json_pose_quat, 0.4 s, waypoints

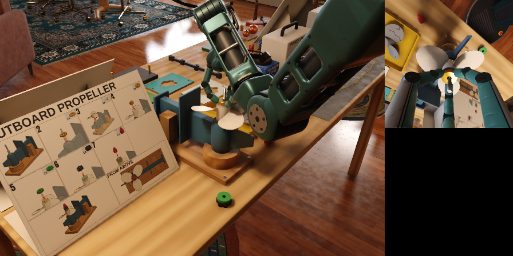R 520 -37 215, 0 0 -100, -48 88 0, 25, tips 0 -21 151, 18 10 151, -19 11 151. Base. Camera -204 387 674, 76 -35 -55, -41 -91 0
{"arm": {"position": [0.520, -0.037, 0.215], "rotation": [0.000, -0.248, 0.969, -0.002], "gripper": 0.025, "thumb": [0.000, -0.021, 0.151], "index": [0.018, 0.010, 0.151], "middle": [-0.019, 0.011, 0.151]}, "base": [0.000, 0.000, 0.000]}

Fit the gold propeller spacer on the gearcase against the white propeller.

{"arm": {"position": [0.520, -0.037, 0.214], "gripper": 0.029, "thumb": [0.000, -0.023, 0.151], "index": [0.020, 0.012, 0.151], "middle": [-0.020, 0.012, 0.152]}}
